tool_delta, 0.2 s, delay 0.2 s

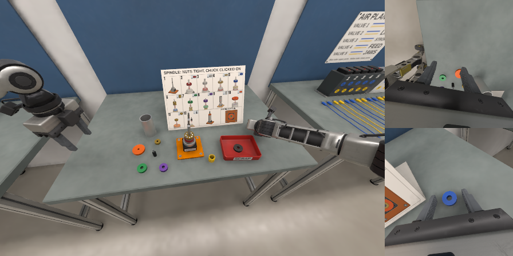R 341 491 495, 24 64 73, 95 0 -31, 61. L -371 329 267, 0 100 0, 10 0 99, 58. Base. Head 0 46. Camera 509, 0 72 70, 100 0 0

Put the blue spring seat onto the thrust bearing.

R500500500500500500460 L500500500 E500500
